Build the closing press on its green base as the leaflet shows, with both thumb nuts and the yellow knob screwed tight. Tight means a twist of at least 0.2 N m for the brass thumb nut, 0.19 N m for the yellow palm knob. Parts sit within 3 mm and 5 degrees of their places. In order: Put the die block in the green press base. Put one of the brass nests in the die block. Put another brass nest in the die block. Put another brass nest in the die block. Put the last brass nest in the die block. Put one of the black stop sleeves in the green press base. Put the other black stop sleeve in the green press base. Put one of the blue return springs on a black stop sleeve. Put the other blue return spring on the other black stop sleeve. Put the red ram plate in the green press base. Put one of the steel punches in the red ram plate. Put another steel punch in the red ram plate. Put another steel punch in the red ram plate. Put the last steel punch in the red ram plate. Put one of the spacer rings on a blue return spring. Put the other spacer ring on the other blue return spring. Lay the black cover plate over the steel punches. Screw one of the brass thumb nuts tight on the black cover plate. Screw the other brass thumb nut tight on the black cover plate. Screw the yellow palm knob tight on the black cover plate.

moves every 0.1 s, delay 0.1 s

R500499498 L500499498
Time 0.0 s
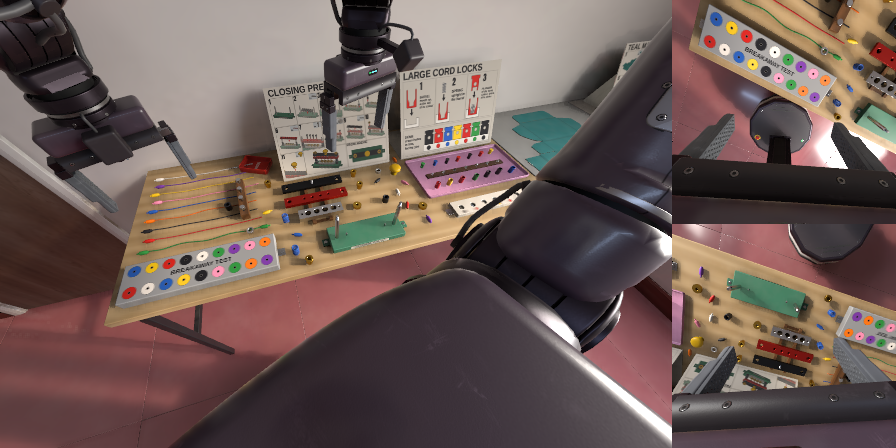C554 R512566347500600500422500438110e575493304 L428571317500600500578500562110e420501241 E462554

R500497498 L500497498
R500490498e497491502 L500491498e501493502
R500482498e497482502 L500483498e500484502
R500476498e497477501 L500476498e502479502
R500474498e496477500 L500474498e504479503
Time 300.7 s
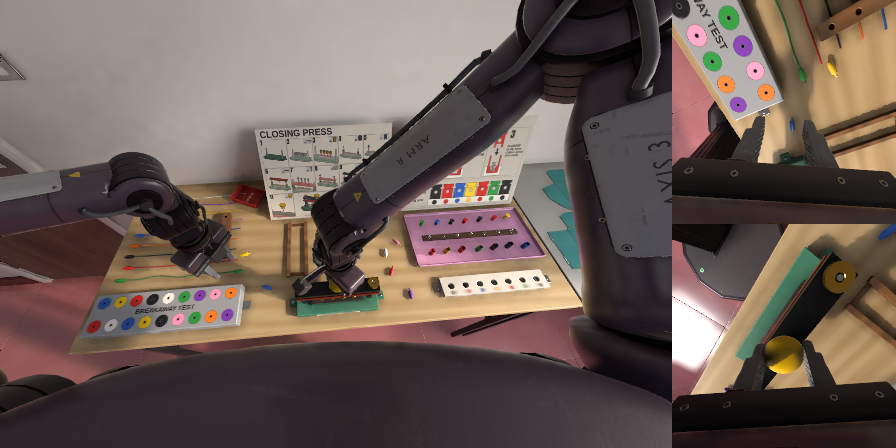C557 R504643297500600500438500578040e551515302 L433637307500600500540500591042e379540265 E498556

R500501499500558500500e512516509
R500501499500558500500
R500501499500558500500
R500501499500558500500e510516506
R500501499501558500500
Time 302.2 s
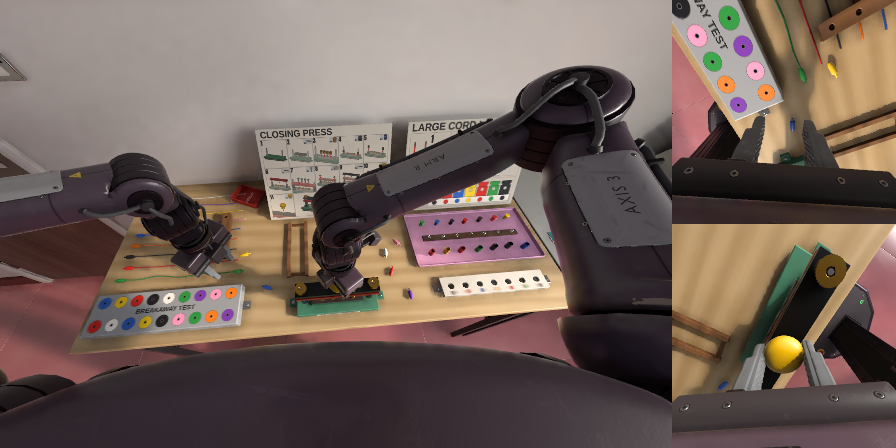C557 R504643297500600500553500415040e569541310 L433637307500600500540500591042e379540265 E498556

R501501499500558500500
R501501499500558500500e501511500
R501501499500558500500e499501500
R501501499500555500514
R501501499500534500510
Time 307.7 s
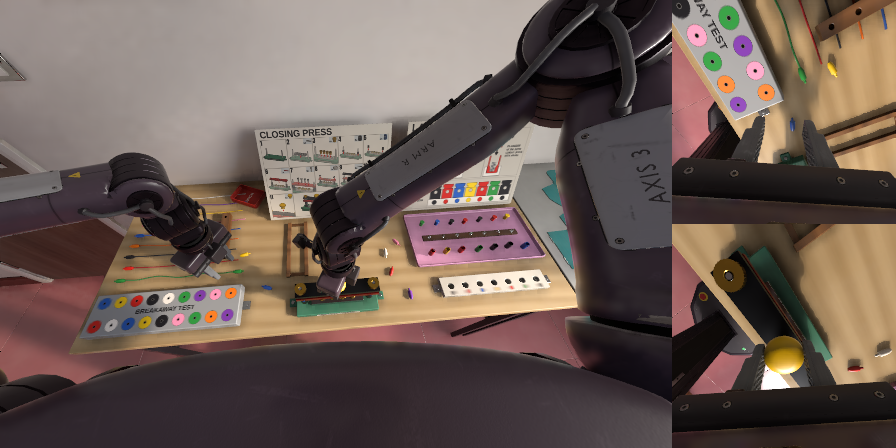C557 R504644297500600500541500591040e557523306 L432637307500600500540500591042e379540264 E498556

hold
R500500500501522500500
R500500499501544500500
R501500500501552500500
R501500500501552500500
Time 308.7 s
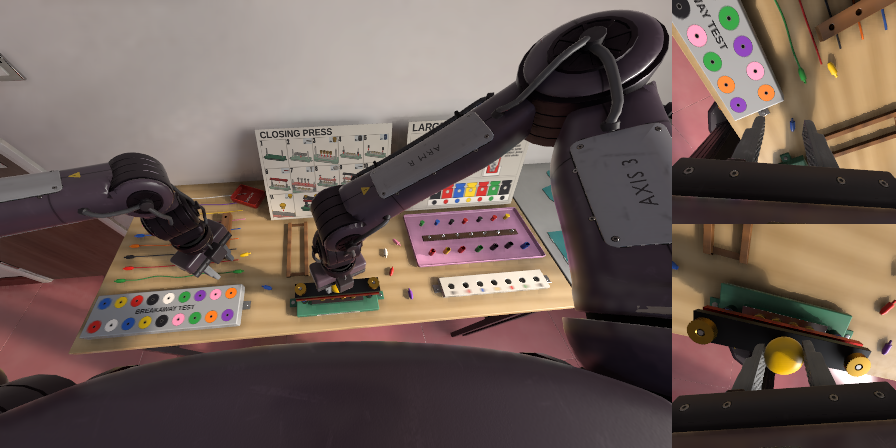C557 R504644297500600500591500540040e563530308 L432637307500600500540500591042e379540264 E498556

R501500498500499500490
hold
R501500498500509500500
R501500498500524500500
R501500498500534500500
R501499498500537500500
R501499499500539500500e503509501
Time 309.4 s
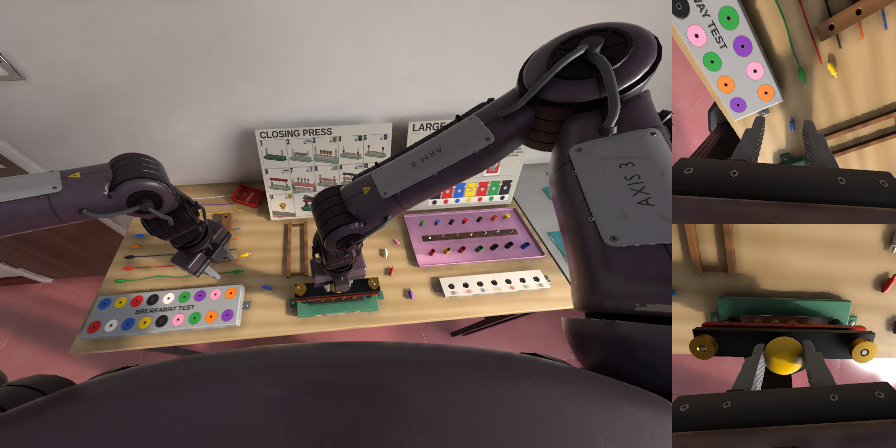C557 R504644297500600500599500514041e564533309 L433637307500600500540500591042e379540264 E498556

R501500500500541500500
R501500500500540500500
R501500500500539500500
R502500500500540499500
R502500500500539499500e502508501
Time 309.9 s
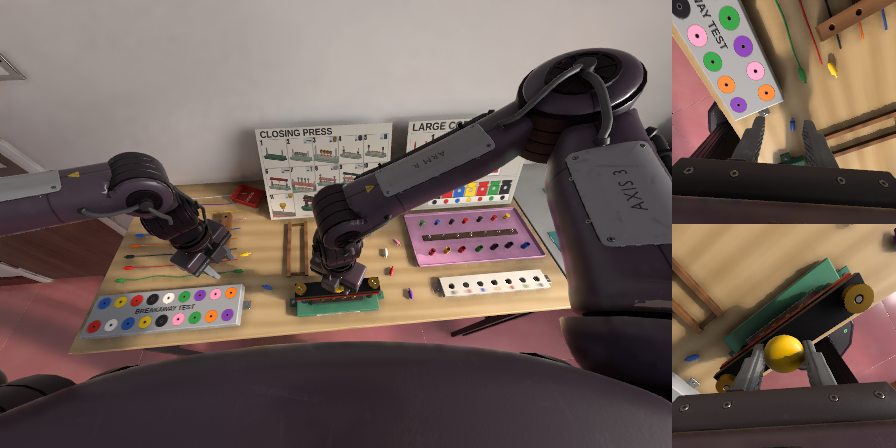C557 R504643297499600500585500448041e567538310 L433637307500600500540500591042e379540264 E498556

R501500499500539500500
R501500499500540500500
R502500499500540500500
R502500499500539500515
R501500499500530500500
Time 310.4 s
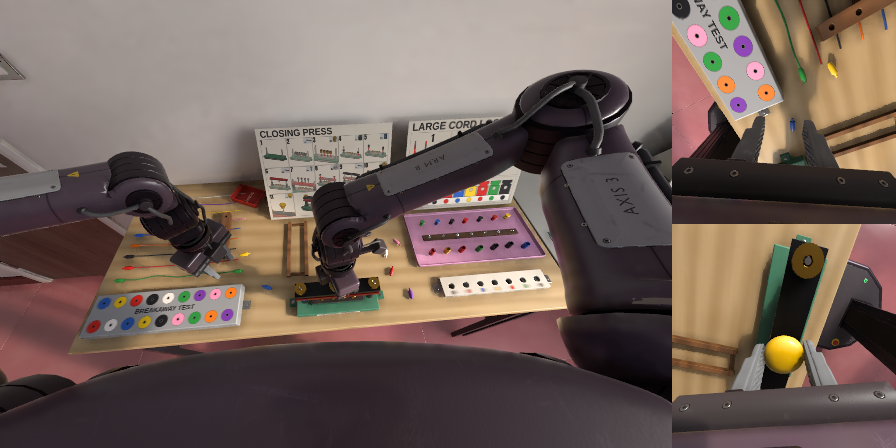C557 R504643297500600500533500406041e569543310 L433637307501600500540500591042e379540264 E498556

R501500499500515500500e498502500
R501500499500506500500
hold
hold
R501499499
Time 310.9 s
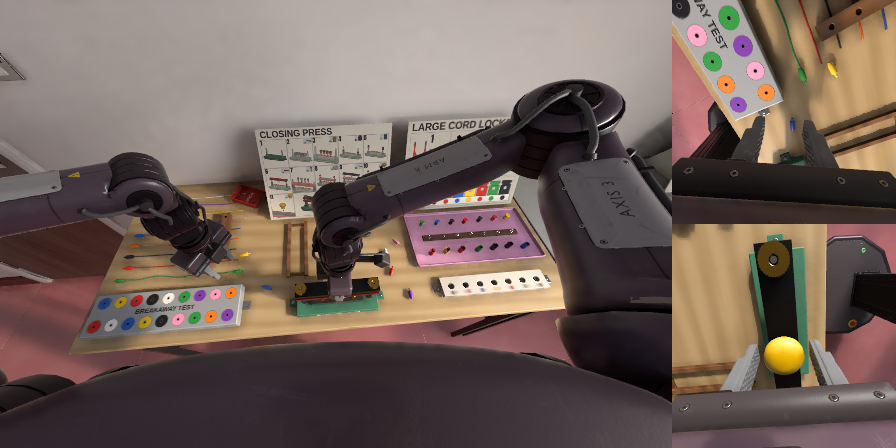C557 R504644297500600500507500400056e570545310 L433637307500600500540500591042e379540264 E498556

hold
hold
R501488499
R503476499
R512470502e514471494
R524469505500500500523e524466489
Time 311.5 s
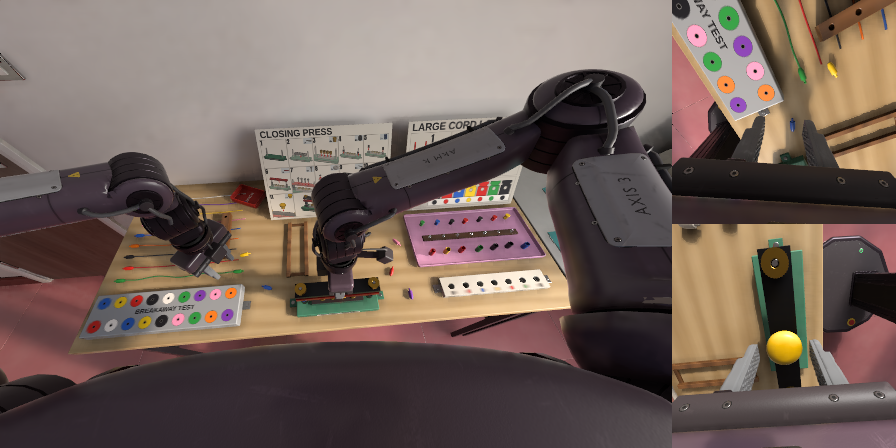C557 R504638297500600500507500400056e571542310 L433637307500600500540500591042e379540264 E498556

R537469509e539471483
R546472511e545469475
R547474512e544472471
R543476511e541486472
R532483507500500499500e530495480
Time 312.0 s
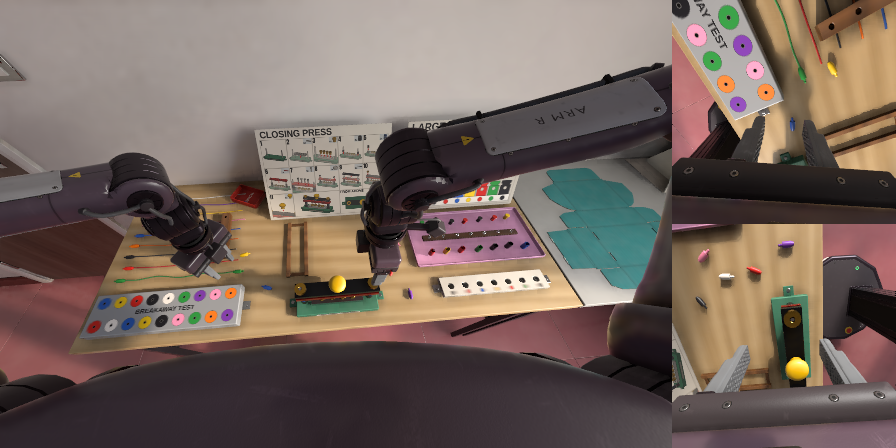C557 R526621303499600500507500400079e592524298 L432637307500600500540500591042e379540265 E498556

R521489504
R510494502
hold
hold
R500500499
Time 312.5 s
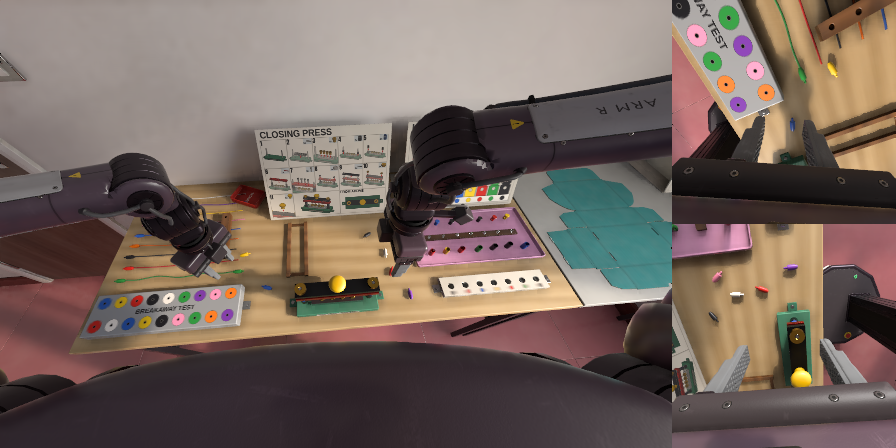C557 R533617305500600500507500400079e602523291 L432638307500600500540500591042e379540264 E498556

hold
hold
hold
hold
hold
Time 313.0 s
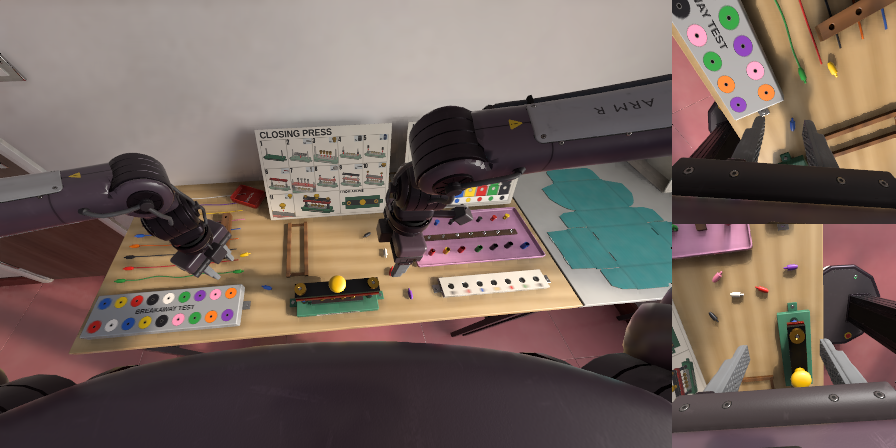C557 R533618305500600500507500400079e601523292 L432637307500600500540500591042e379540264 E498556

hold
hold
hold
hold
hold
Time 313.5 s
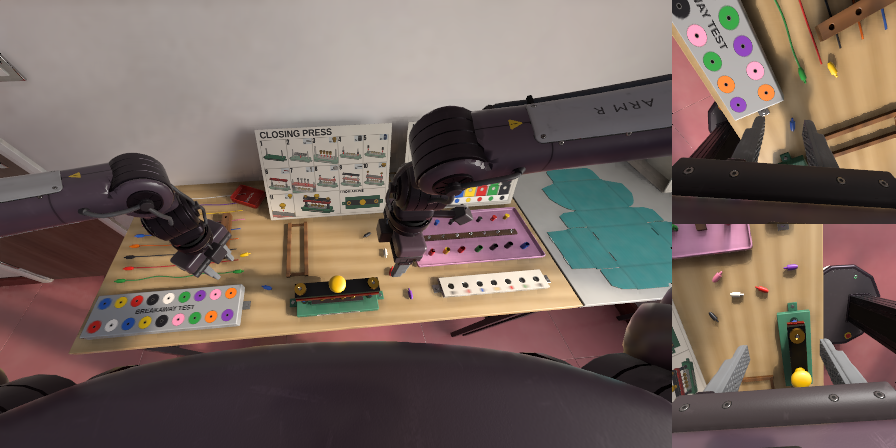C557 R533618305500600500507500400079e601523292 L432637307500600500540500591042e379540264 E498556

done
